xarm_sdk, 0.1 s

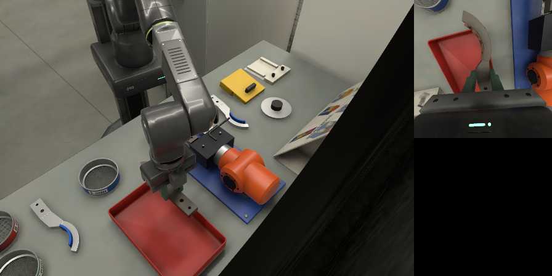R 710 -154 107, 0 0 -100, -12 99 0, 30. Base. Camera 1059 -277 723, -55 34 -76, 51 86 2
arm.set_servo_cartesian([710.2, -153.7, 107.3, -179.8, -0.3, -173.4])
arm.set_gripper_position(232)
base.move(0.0, 0.0, 0.0)

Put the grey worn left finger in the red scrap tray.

arm.set_servo_cartesian([741.1, -158.8, 86.7, -179.7, 0.0, -173.4])
arm.set_gripper_position(174)
